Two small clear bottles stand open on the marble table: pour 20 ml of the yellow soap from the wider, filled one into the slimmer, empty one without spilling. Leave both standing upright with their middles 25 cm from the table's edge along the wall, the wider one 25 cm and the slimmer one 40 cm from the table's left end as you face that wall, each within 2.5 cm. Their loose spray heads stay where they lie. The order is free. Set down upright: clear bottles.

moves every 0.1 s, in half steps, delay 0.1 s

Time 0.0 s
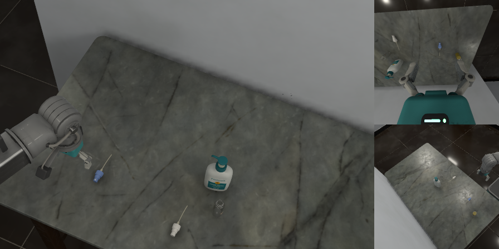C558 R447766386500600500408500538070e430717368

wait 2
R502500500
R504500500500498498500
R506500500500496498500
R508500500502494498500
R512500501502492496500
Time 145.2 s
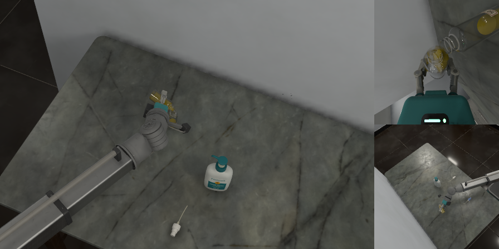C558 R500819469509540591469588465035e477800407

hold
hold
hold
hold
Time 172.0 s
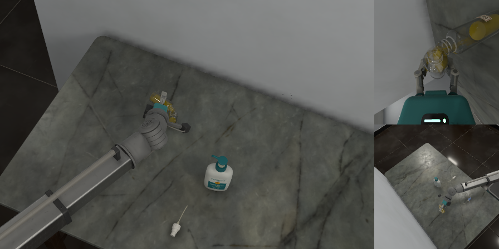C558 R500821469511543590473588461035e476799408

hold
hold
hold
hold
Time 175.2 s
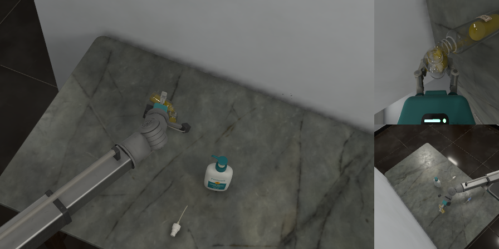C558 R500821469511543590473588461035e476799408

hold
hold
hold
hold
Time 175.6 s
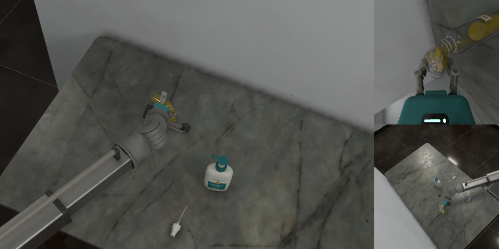C558 R500821469511543590473588461035e476799408

hold
hold
hold
hold
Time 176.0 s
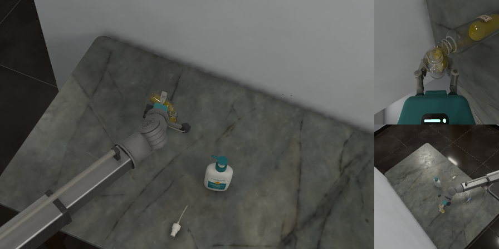C558 R500821469511543590473588461035e476799408

hold
hold
hold
hold
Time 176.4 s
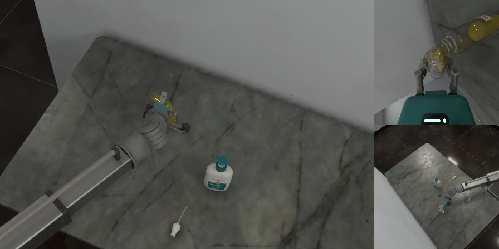C558 R500821469511543590473588461035e476799408

hold
hold
hold
hold
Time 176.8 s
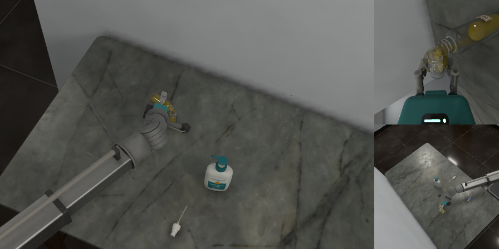C558 R500821469511543590473588461035e476799408

hold
hold
hold
hold
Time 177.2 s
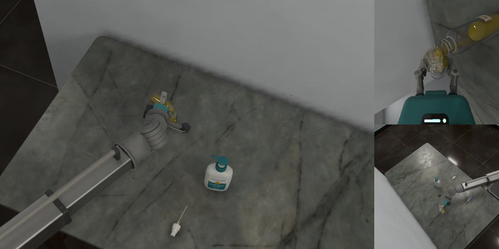C558 R500821469511543590473588461035e476799408

hold
hold
hold
hold
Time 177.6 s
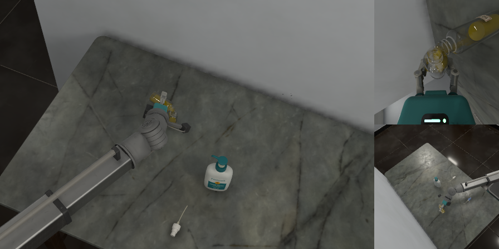C558 R500821469511543590473588461035e476799408

hold
hold
hold
hold
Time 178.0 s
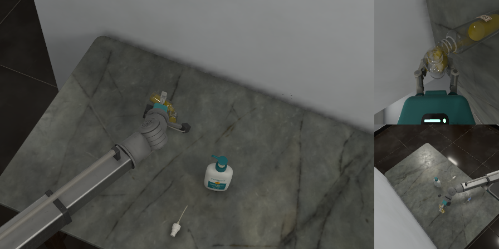C558 R500821469511543590473588461035e476799408

hold
hold
hold
hold
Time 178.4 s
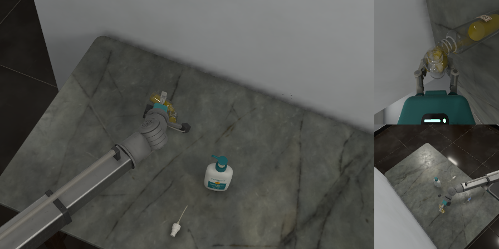C558 R500821469511543590473588461035e476799408

hold
hold
hold
hold
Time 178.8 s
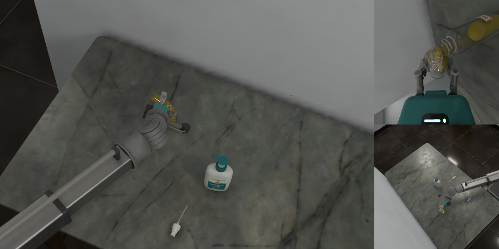C558 R500821469511543590473588461035e476799408

hold
hold
hold
hold
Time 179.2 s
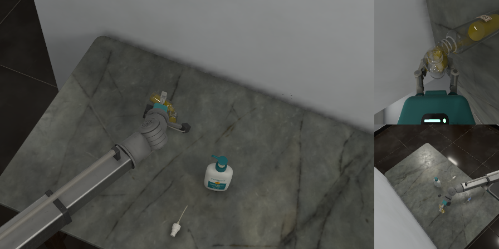C558 R500821469511543590473588461035e476799408

hold
hold
hold
hold
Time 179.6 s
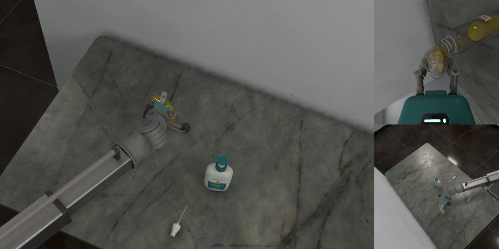C558 R500821469511543590473588461035e476799408

hold
hold
hold
hold
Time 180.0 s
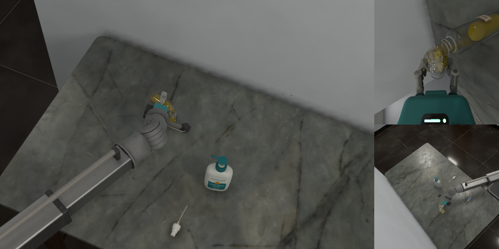C558 R500821469511543590473588461035e476799408

hold
hold
hold
hold
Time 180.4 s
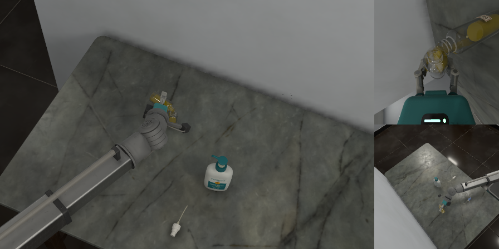C558 R500821469511543590473588461035e476799408

hold
hold
hold
hold
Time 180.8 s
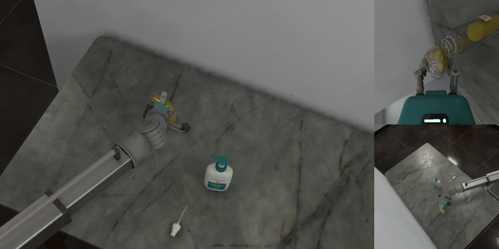C558 R500821469511543590473588461035e476799408

hold
hold
R500500500500500498500
R500502500498500496500
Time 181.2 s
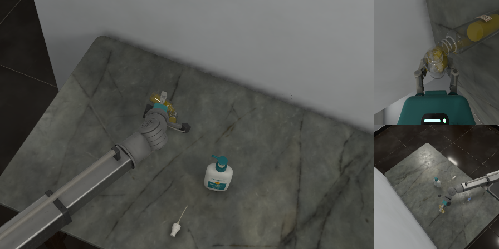C558 R500821469511543590473588461035e476799408

R500502500498500492500
R498502502498500490500
R498502502497500488500
R500504500495500484500
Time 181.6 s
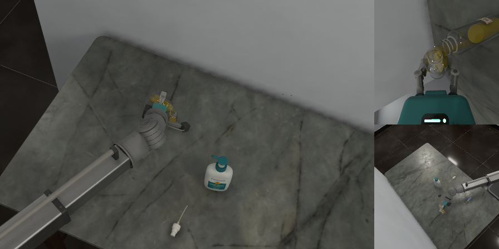C558 R500822469513544589478589460035e475800408

R500502500493498484500
R500504500493498484500
R500504500493500484500
R500504500495500484500
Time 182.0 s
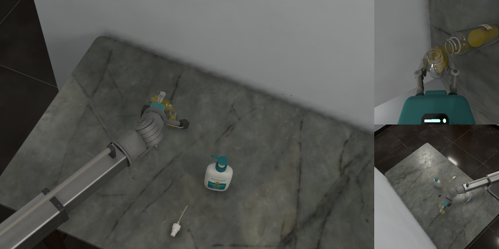C558 R500822469518546587490589455035e473799409

R500504500495500486500
R500504500496498490500
R500502500498498492500
R500500500498500494500
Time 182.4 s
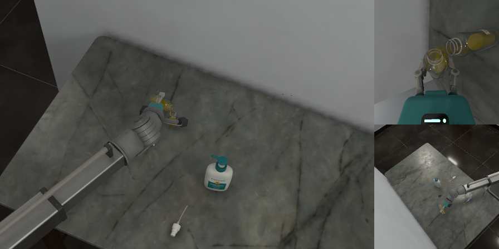C558 R500823469522547585499588452035e471800410

hold
hold
hold
hold
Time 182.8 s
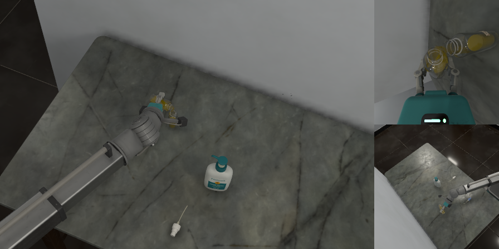C558 R500823469523547585501587451035e471800410

hold
hold
hold
hold
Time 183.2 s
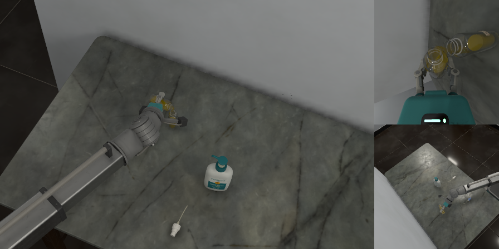C558 R500823469523547585500587451035e471800410

hold
hold
hold
hold
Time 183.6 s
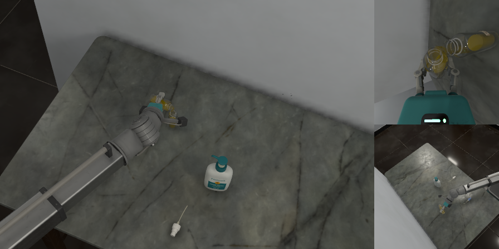C558 R500823469523547585500587451035e471800410

hold
hold
hold
hold
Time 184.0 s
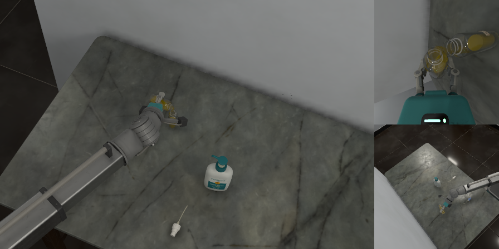C558 R500823469523547585500587451035e471800410

hold
hold
hold
hold
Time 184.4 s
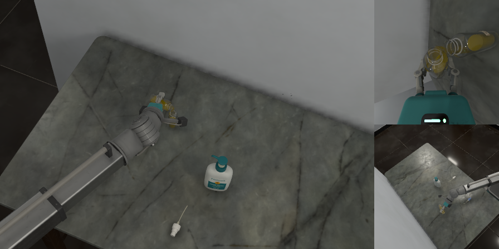C558 R500823469523547585500587451035e471800410

hold
hold
hold
R500500500
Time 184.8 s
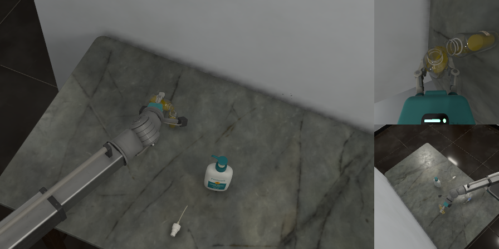C558 R500823469523547585500587451035e471800410

R498500500498500498500
R496502502496500496500
R494502502496500496500
R494504502494500494500
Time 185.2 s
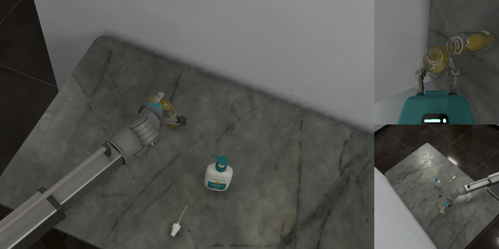C558 R499824470524548584502586450035e470800410

R492504502492500492500
R490506502492500492500
R488506501492500490500
R488506503491500488500
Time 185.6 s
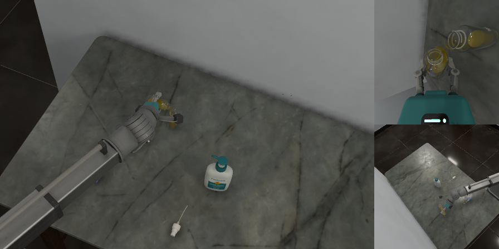C558 R497825470527551582507583445035e467799412

R486508505491500488500
R486508505491500486500
R486506503489500485500
R486506503487500483500
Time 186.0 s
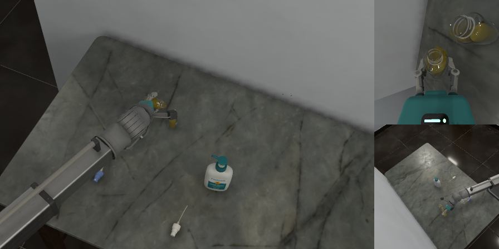C558 R494826471532554578516578439035e462800414

R484504503487500483500
R484506505487500483500
R484506505487500481500
R484504505487500481500
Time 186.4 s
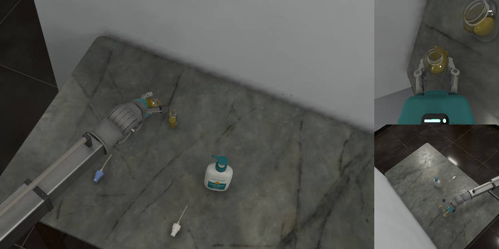C558 R491828472539557572526568432035e456799417

R484502503487502481500
R484500503485500481500
R484500503485500481500
R484500503485500481500
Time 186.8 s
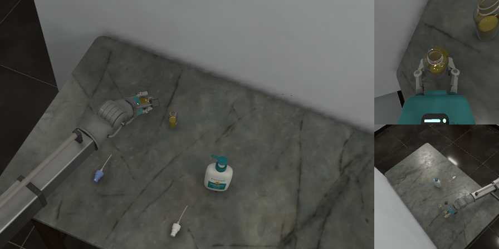C558 R487828473548558566535556425035e449800420

R484498503485500481500
R486496501485500481500
R486496503487500481500
R484494503487500483500
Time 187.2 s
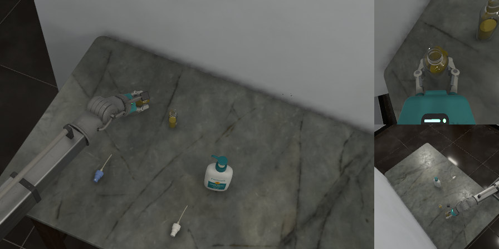C558 R484828473557557559542542420035e443800424

R486494503487502483500
R488492501487502483500
R488492501487500483500
R488492501487500483500
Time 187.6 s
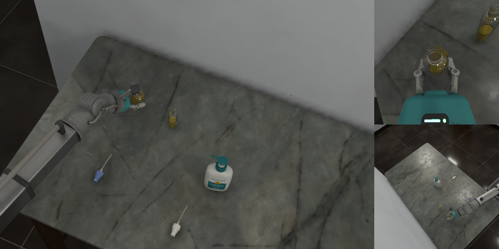C558 R481827474564555553546528416035e437800427

R488492501487500485500
R488492501489500485500
R490490502491500486500
R492492502491500488500
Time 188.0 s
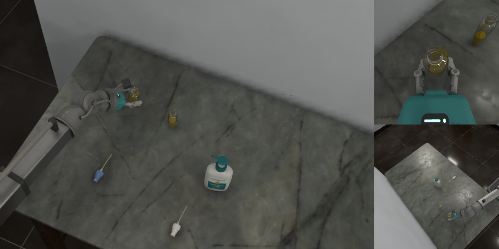C558 R478825474571552549549515414035e431800429

R492492500490500490500
R494492500492500490500
R494492502494500492500
R494494502494500494500
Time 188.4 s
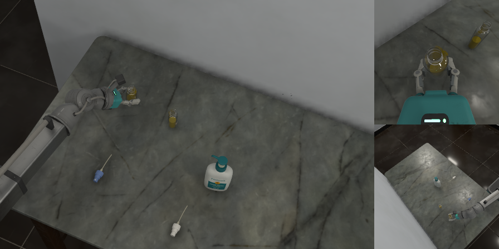C558 R477823474575549545550505413035e428800430

R496496502494500494500
R498496500
hold
hold
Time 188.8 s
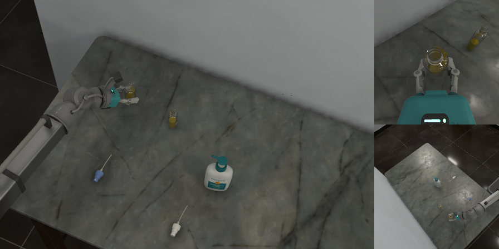C558 R476823475576547544550501413035e426800432

R500498500
hold
hold
R500502500
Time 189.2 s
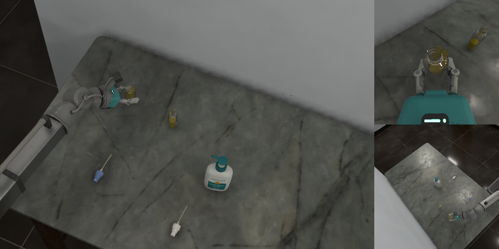C558 R476823475576547544550501413035e426800431

R500516500e500518502
R500534500e500534500
R500548500500500498500e500544502
R500548500e500544502
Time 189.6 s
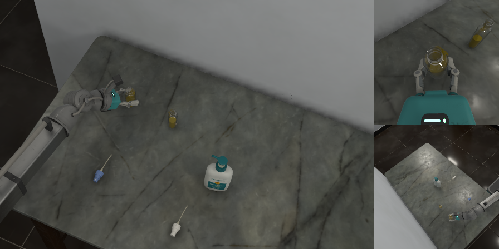C558 R476828475576547544550501413035e426803431

R500542500e498544500
R500528500e498530500
R498510500500500500500
hold
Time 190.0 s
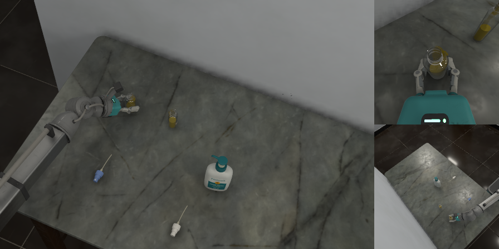C558 R476835475577547544550500413035e426812432

R500500500
hold
hold
R500500500500500500535
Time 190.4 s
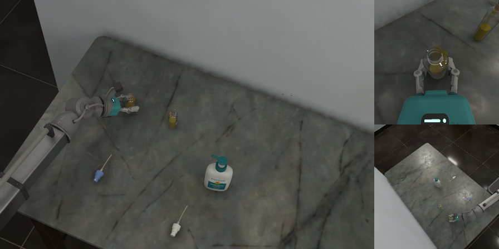C558 R476835475577547544550500413035e426812432

hold
hold
hold
hold
